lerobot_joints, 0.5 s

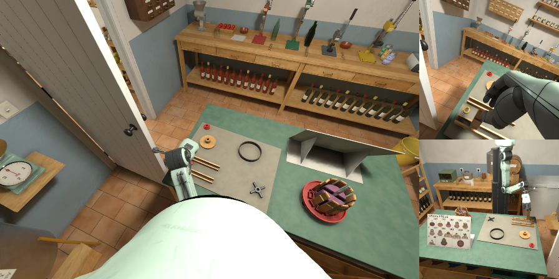R joints -22 -1 127 -17 -89 46, 528 144 182, 11 23 -97, 91 -41 1, 18, tips 19 37 149, 31 74 150, 8 75 150, -14 48 80. Torso joints 794. Base. Camera 104 3 895, 59 2 -80, 3 -100 0
{"j1.pos": -22.2, "j2.pos": -1.4, "j3.pos": 127.2, "j4.pos": -17.4, "j5.pos": -89.5, "j6.pos": 45.5, "grip.pos": 16, "thumb_x.pos": 19.3, "thumb_y.pos": 37.0, "thumb_z.pos": 148.9, "index_x.pos": 30.7, "index_y.pos": 74.3, "index_z.pos": 149.6, "middle_x.pos": 8.1, "middle_y.pos": 74.5, "middle_z.pos": 149.8, "ring_x.pos": -13.5, "ring_y.pos": 48.2, "ring_z.pos": 79.7, "t1.pos": 793.6, "forward.pos": 0.0, "left.pos": 0.0, "turn_left.pos": 0.0}

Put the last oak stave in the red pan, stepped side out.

{"j1.pos": -22.2, "j2.pos": -2.0, "j3.pos": 126.2, "j4.pos": -16.7, "j5.pos": -87.6, "j6.pos": 45.6, "grip.pos": 16, "thumb_x.pos": 19.2, "thumb_y.pos": 37.2, "thumb_z.pos": 148.8, "index_x.pos": 31.2, "index_y.pos": 75.2, "index_z.pos": 150.2, "middle_x.pos": 8.2, "middle_y.pos": 75.0, "middle_z.pos": 149.8, "ring_x.pos": -13.6, "ring_y.pos": 48.2, "ring_z.pos": 79.9, "t1.pos": 793.6, "forward.pos": -0.1, "left.pos": 0.0, "turn_left.pos": 0.0}
